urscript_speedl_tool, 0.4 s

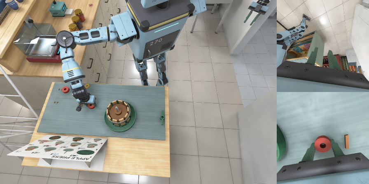R -386 1023 424, 1 100 1, -100 1 7, 49. L 769 802 964, -31 88 -37, 75 -2 -66, 34. Base. Camera 1051, -4 89 45, 100 4 0

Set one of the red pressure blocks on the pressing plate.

speedl(in_tool([0.005, -0.022, -0.099, 0.00, 0.00, 0.02]), a=5) # right
rq_move(163) # right
speedl(in_tool([0.000, 0.000, 0.000, 0.00, 0.00, 0.00]), a=5) # left
rq_move(177) # left
set_base([0.000, 0.000, 0.000])
